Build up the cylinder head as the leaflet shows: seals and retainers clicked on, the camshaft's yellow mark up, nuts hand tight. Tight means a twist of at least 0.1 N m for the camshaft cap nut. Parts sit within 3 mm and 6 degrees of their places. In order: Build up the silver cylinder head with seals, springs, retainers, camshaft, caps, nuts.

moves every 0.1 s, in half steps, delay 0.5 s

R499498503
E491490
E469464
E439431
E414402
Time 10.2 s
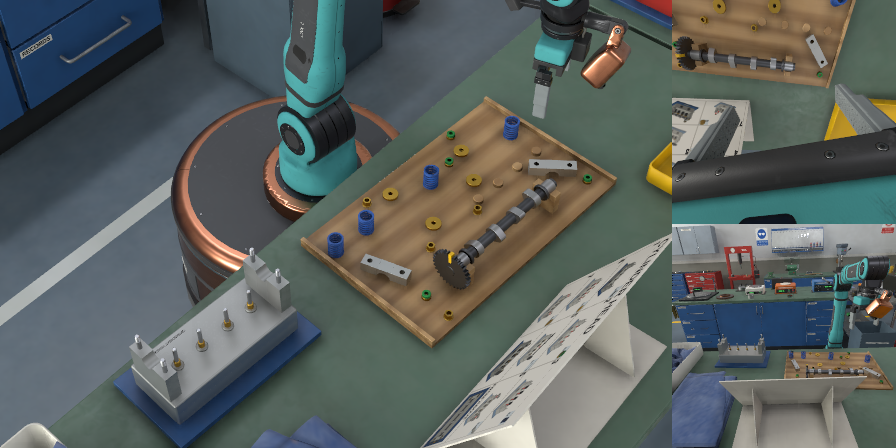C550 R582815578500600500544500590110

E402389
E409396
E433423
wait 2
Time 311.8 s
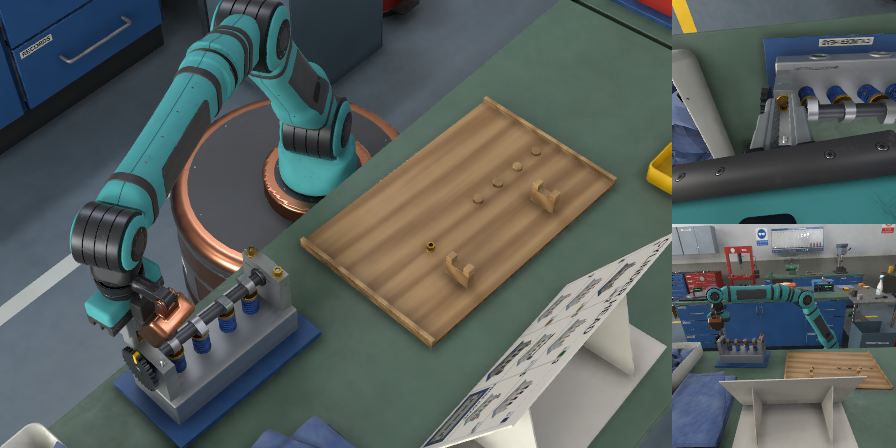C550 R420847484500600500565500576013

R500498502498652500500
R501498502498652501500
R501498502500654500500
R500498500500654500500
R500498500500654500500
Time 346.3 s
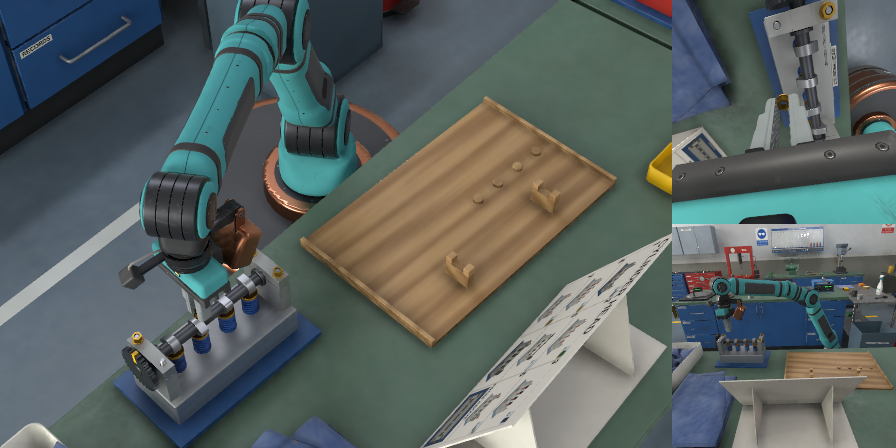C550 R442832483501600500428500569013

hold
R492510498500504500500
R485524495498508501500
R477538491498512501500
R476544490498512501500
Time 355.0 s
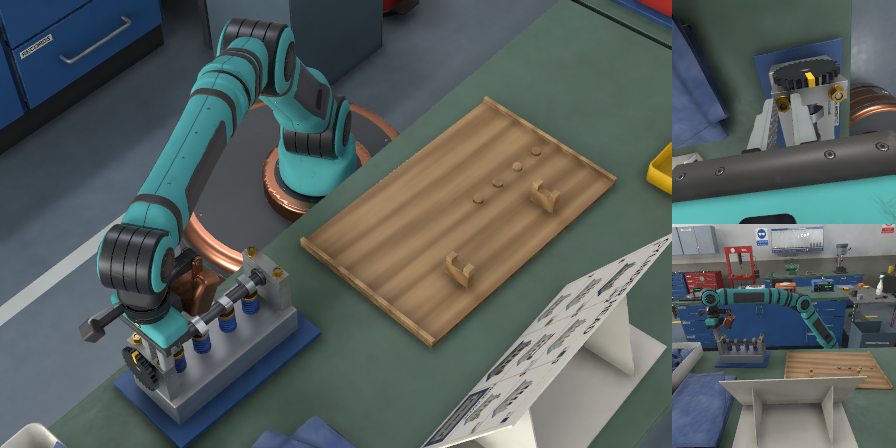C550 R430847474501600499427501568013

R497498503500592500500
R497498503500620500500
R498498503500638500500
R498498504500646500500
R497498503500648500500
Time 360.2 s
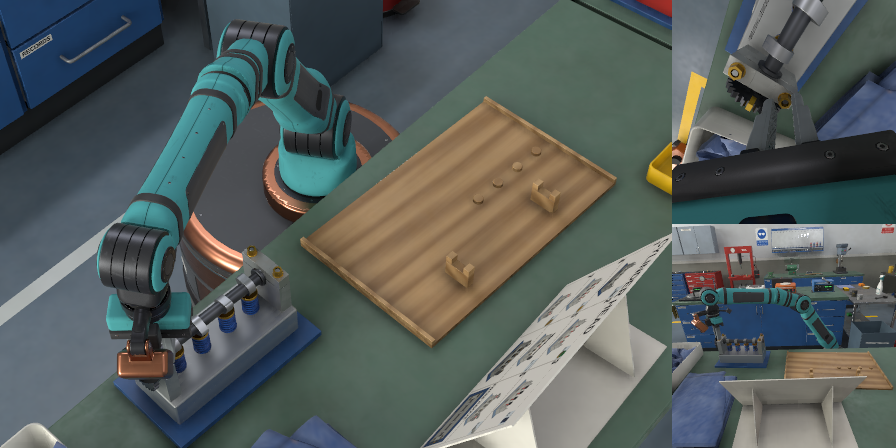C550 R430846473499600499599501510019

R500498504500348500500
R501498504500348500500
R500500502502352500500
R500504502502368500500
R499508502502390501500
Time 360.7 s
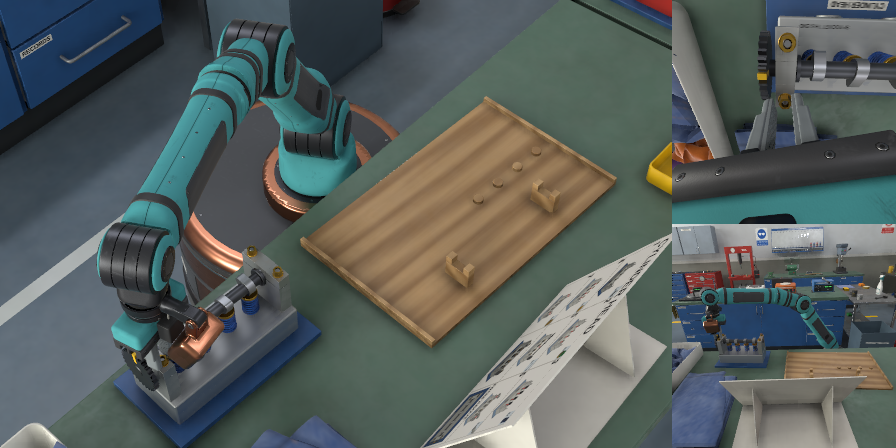C550 R430845474500600499542501591019

R499508502500426500500
hold
R498500504
R498498504500494500482
hold
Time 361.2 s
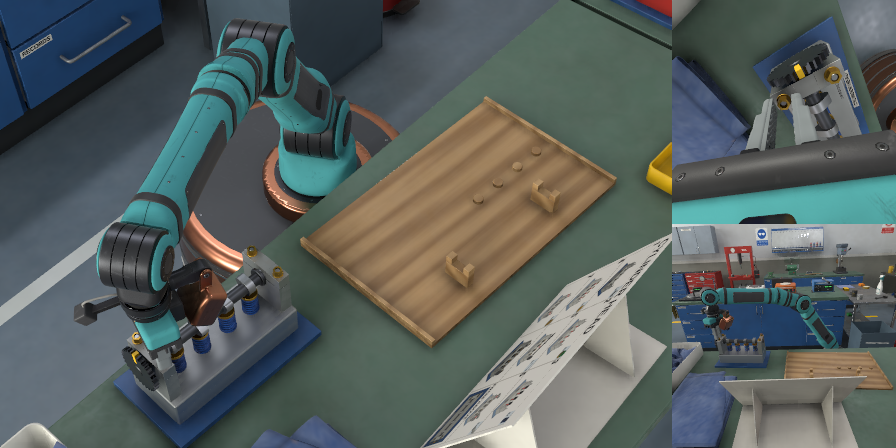C550 R430846474501600500447500585019

hold
hold
R498496504500506500500
R498496504500528500500
R498496504500558500500
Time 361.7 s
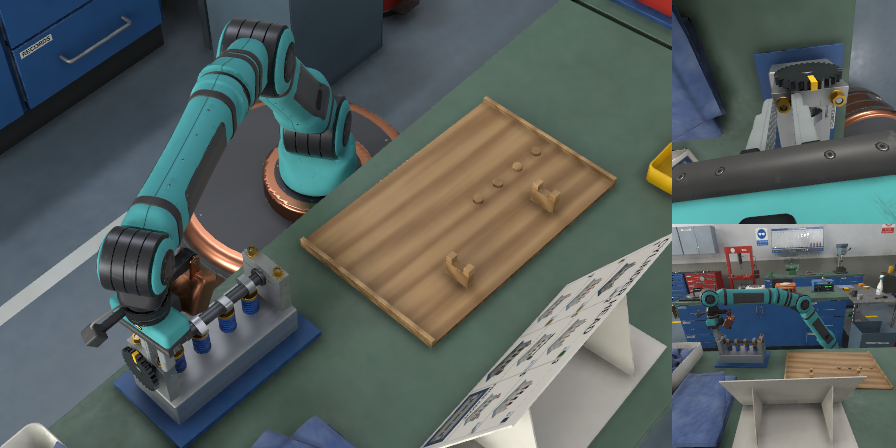C550 R429847474501600500422500563014

R498496504500594500500
R499496504500622500500
R499496504500640500500
R501496503500648500500
R499496502500650500500
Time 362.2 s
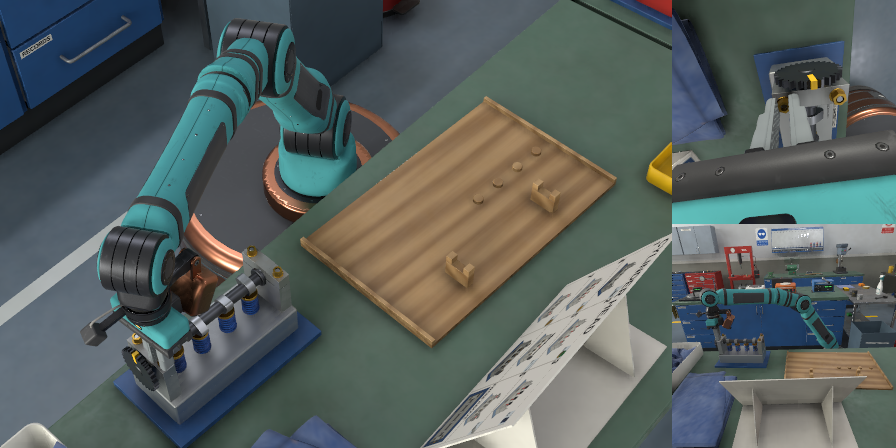C550 R430847473501600500426500568013

R500496502498652500500
R498496502498652500500
R498496501498652501500
R498496501497652499500
R497496500497652500500
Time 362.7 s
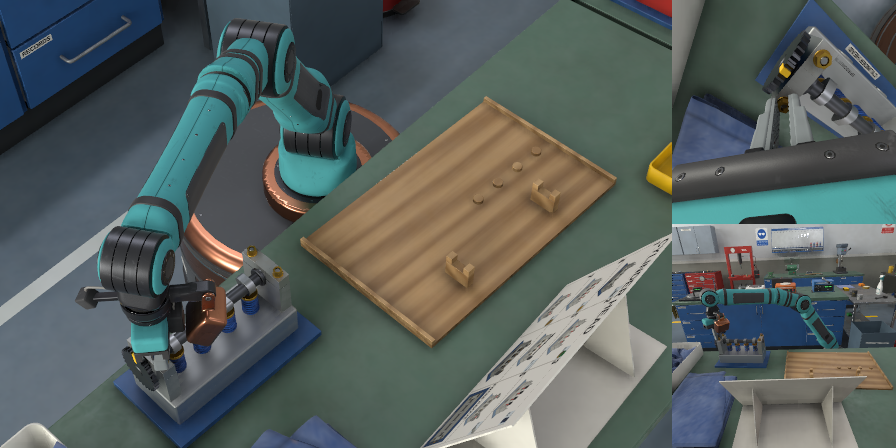C550 R430847474500600500501500600013

R497496500497652500500
R497496501497652501500
R496496499498652502500
R496496500498652502500
R496496501498652500500
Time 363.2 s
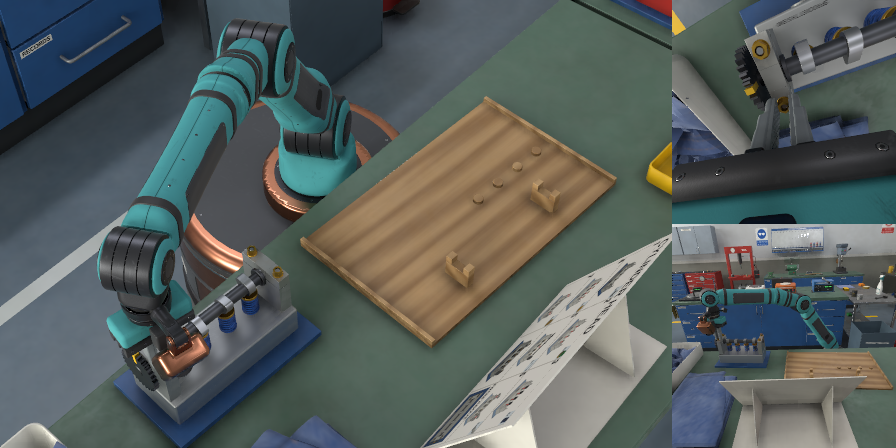C550 R430847474500600500586500551013

R496496500498652501500
R496496501500652500500
R496496501500648500500
R494496501499634502500
R496496500499612502500
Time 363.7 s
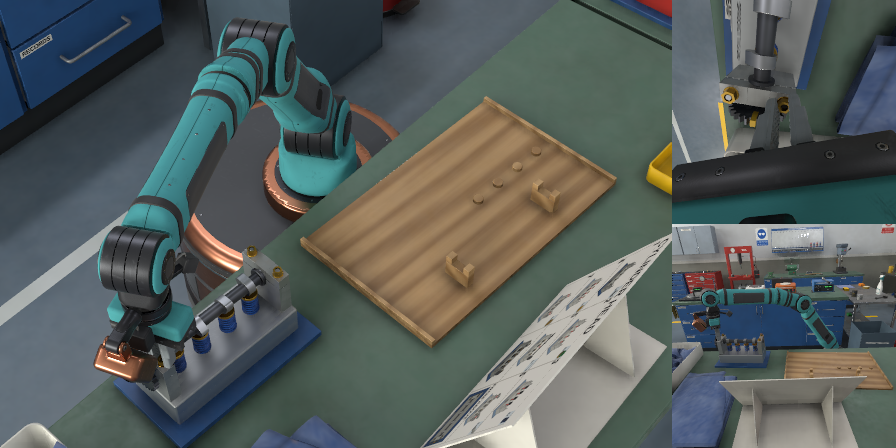C550 R430847474500600500588500452013

R496496501500574502500
R494496502500542502500
hold
R494496503500506502500
hold
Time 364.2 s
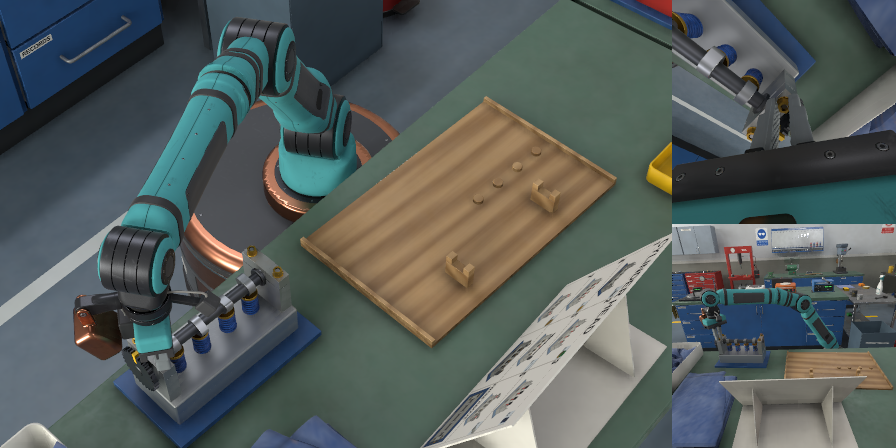C550 R430847473500600500510500400013

hold
R494496503500498502514
R494496503500498502506
hold
R500498502
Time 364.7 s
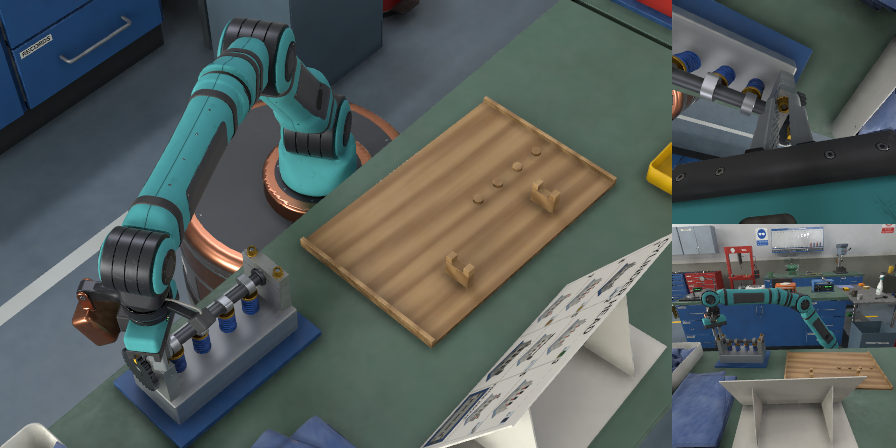C550 R430847473500600500484500401013

R500496502500496500500
R500490502500472500500
R500484502500444500500
R500484502500406500500
R500488502498378500500
R500494502498360500500
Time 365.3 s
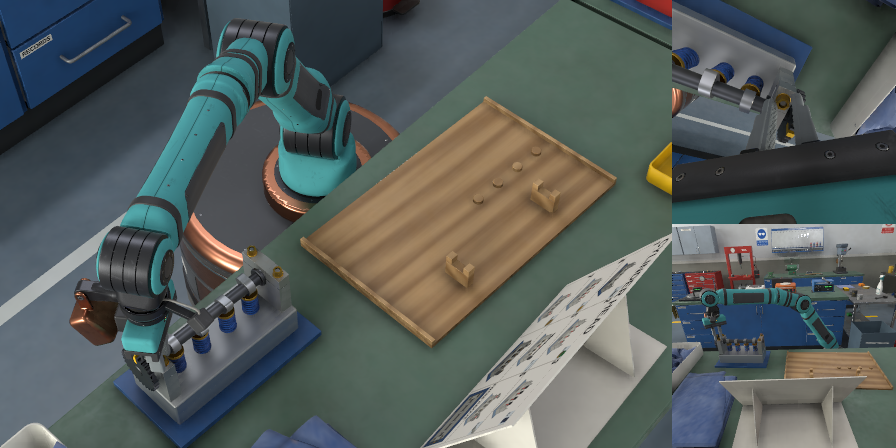C550 R429847473499600500485500401019

R499496504500354500500
R498496504500350500500
R499496504500348500500
R498496504500348500500
R498496505500348500500
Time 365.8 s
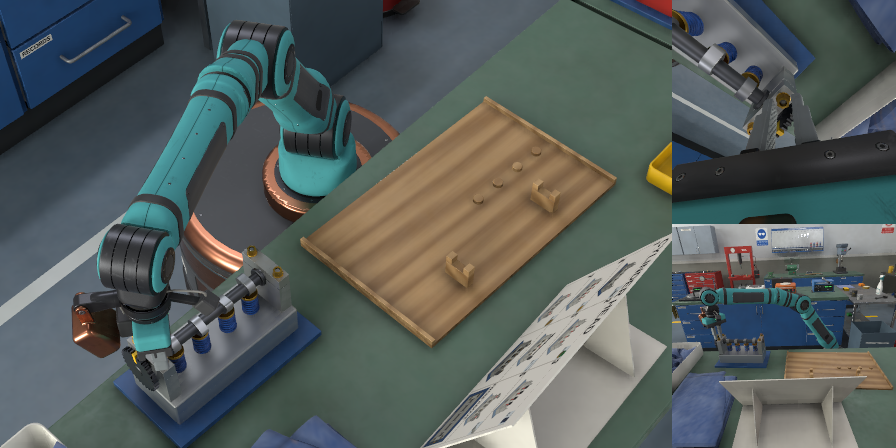C550 R430846473499600500526500403019

R499498504500348500500
R498498504500348500500
R500498502500348500500
R497498501500348500500
R499498502500348500500
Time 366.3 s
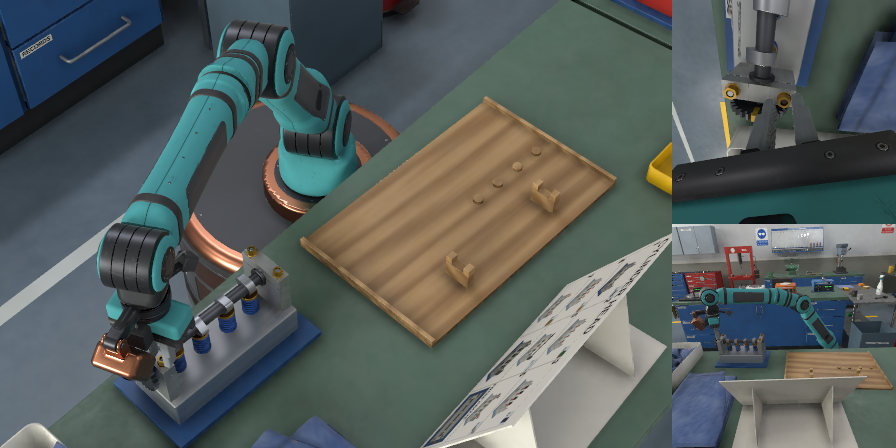C550 R430845473499600500595501470019

R497498503500348500500
R498496504500348500500
R499496503500350500500
R499496502502350500500
R500498502502352500500
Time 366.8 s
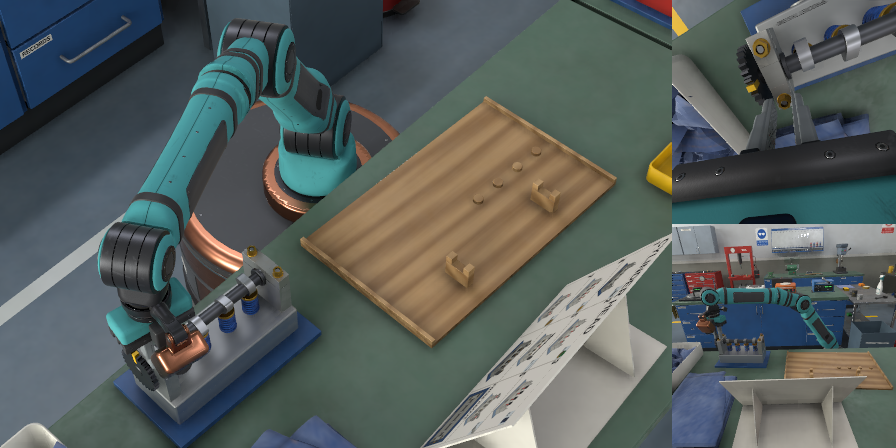C550 R430845474500600499575501566019

R500504502500366500500
R500508504500388500500
R500508504500426500500
hold
R499502501500484500500
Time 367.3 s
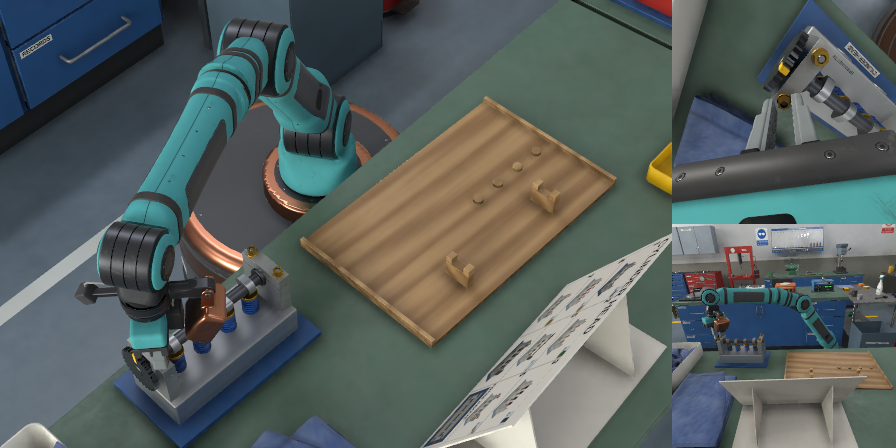C550 R430845474500600499483501598019

R500498503500494500482
R500498503
hold
hold
R498496504500506500500
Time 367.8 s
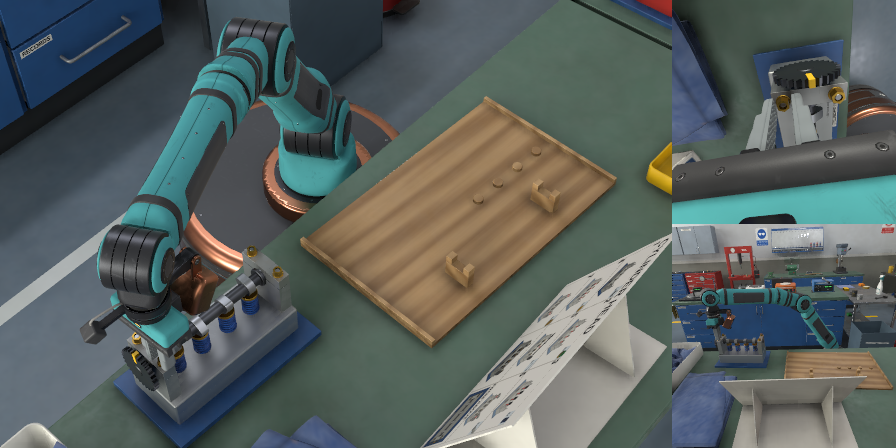C550 R430847474501600500424501565019

R498496504500528500500
R498498504500556500500
R498498504500592500500
R499498504500620500500
R499498504500638500500
R498498504500646500500
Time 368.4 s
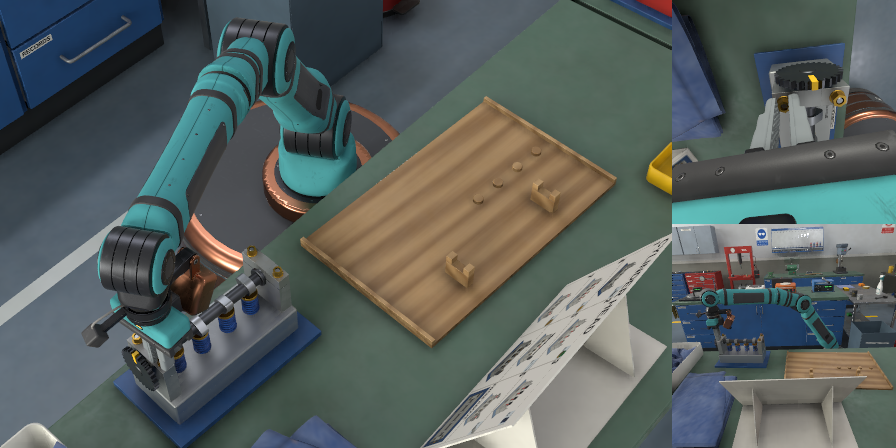C550 R430847474501600500422501563013

R499498504500648500500
R500498504500650500500
R498498502498650500500
R499498502498650501500
R499498503498648501500
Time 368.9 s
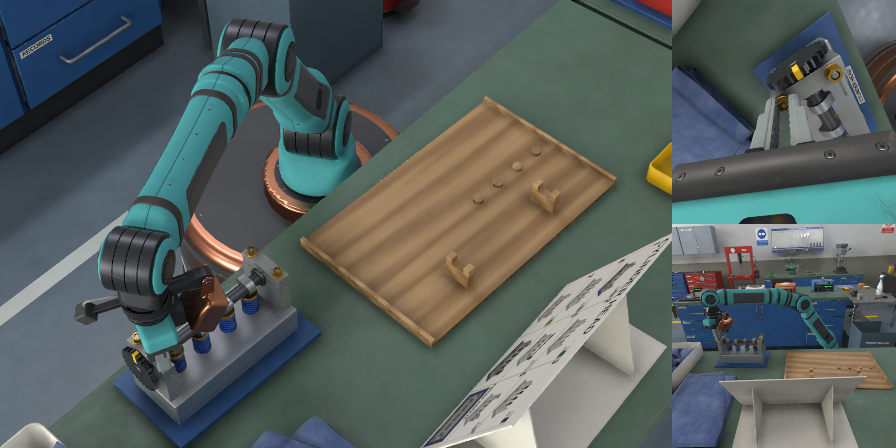C550 R430847474500600500470500595013

R498498501499648498500
R499498502498650499500
R499498502498650499500
R498498501500650500500
R498498502500650502500
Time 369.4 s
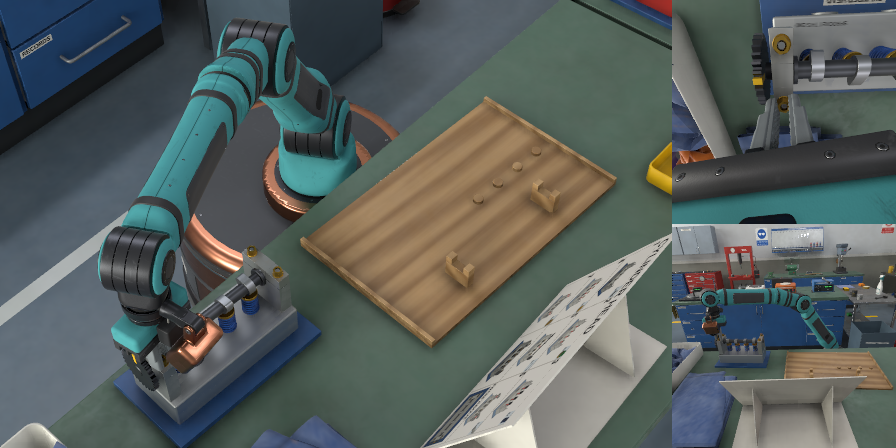C550 R430847474500600500565500576013

R496498501500650502500
R496498501501648502500
R497498502498648501500
R496498501499646501500
R496498502499632502500
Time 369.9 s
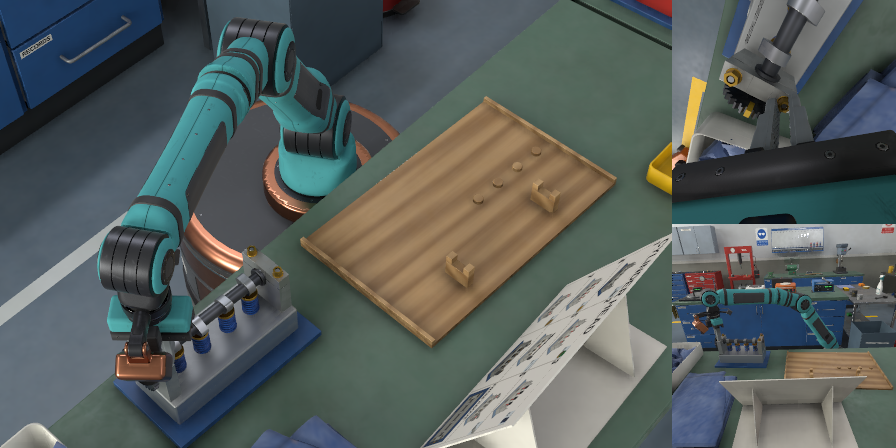C550 R430847474500600499599500486013

R497498503500610500500
R497498503500574500500
hold
hold
hold
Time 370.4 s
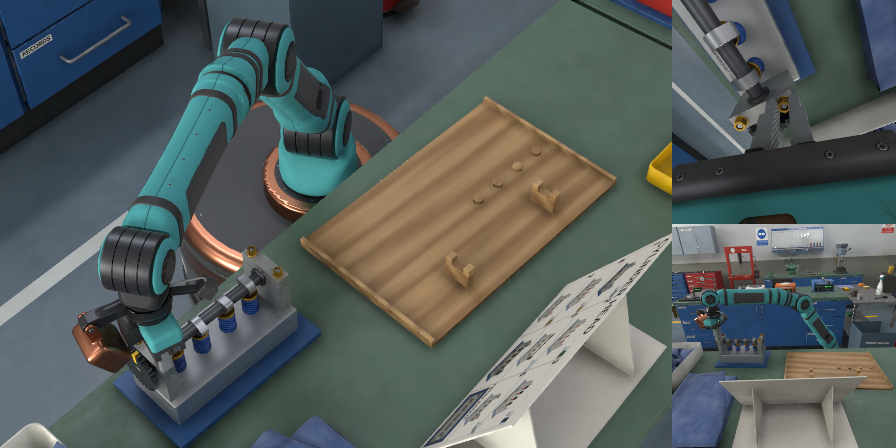C550 R430847473500600500541500409013

hold
hold
R496496502500500502514
R496496502500500502506
hold
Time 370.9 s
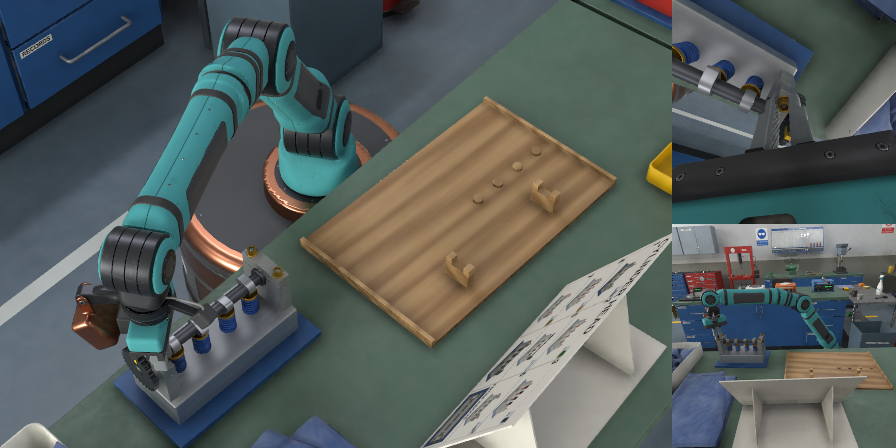C550 R430847473500600500492500400013

hold
R500496504500494500500
R500490504500472500500
R500484504500442500500
R500484504500406500500
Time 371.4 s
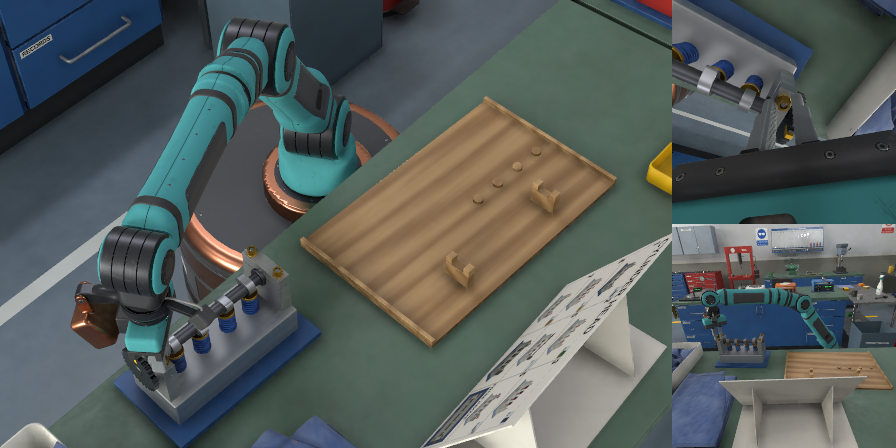C550 R430847473499600500491500400019

R500490504500378500500
R499494504500360500500
R499496502500352500500
R499496502500350500500
R499496501500350500500
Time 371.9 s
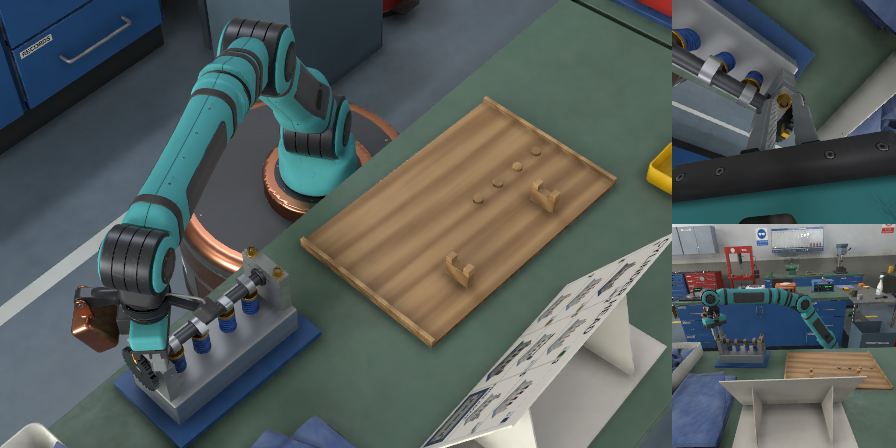C550 R430846473499600500509500400019

R500496503500348500500
R499496503500348500500
R499496502500348500500
R498496504500348500500
R497496504500348500500
